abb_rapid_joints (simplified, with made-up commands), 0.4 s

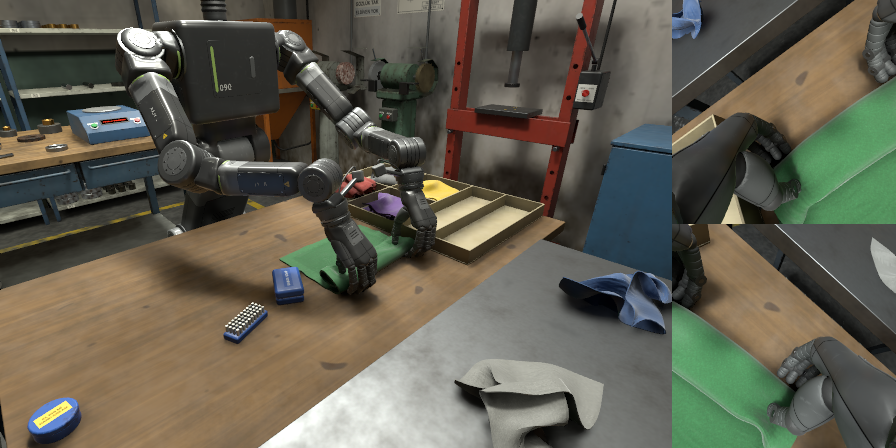R joints 47 9 -38 58 32 -73 22, 576 -94 828, -31 10 -95, 95 12 -30, 34, tips 15 22 124, 21 71 125, 4 71 125, -13 71 122, -28 74 110. L joints 48 10 -41 58 34 -72 24, 575 89 826, -31 -11 -95, -95 11 29, 34, tips 15 -22 125, 21 -71 125, 4 -71 125, -13 -72 121, -27 -74 109. Torso joints 370. Base. Camera 1051 -616 1272, -64 64 -42, 71 70 -2
T_ROB_R: MoveAbsJ [46.7,8.8,-37.6,57.9,31.7,-72.9,22.1], v10, fine, tool0;
T_ROB_R: g_MoveTo 34.1;
T_ROB_R: Set_thumb [14.7,22.2,124.1];
T_ROB_R: Set_index [20.7,71.3,125.4];
T_ROB_R: Set_middle [4.0,71.3,125.2];
T_ROB_R: Set_ring [-12.5,71.3,121.9];
T_ROB_R: Set_little [-27.9,73.9,109.6];
T_ROB_L: MoveAbsJ [47.6,9.6,-41.1,57.7,33.8,-71.5,24.5], v10, fine, tool0;
T_ROB_L: g_MoveTo 34.2;
T_ROB_L: Set_thumb [14.7,-22.2,124.5];
T_ROB_L: Set_index [20.9,-71.3,125.3];
T_ROB_L: Set_middle [3.8,-71.4,125.2];
T_ROB_L: Set_ring [-12.8,-72.1,121.3];
T_ROB_L: Set_little [-27.1,-73.7,109.5];
Set_torso [369.9];
Set_base [0.0,0.0,0.0];

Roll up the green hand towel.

T_ROB_R: MoveAbsJ [46.5,8.7,-37.7,57.4,31.5,-72.4,21.9], v10, fine, tool0;
T_ROB_R: g_MoveTo 33.8;
T_ROB_R: Set_thumb [14.8,22.1,124.1];
T_ROB_R: Set_middle [4.0,71.5,125.2];
T_ROB_R: Set_little [-27.9,74.1,109.6];
T_ROB_L: MoveAbsJ [47.4,9.5,-41.2,57.1,33.7,-70.9,24.3], v10, fine, tool0;
T_ROB_L: g_MoveTo 34.0;
T_ROB_L: Set_thumb [14.8,-22.0,124.5];
T_ROB_L: Set_little [-27.2,-73.8,109.5];
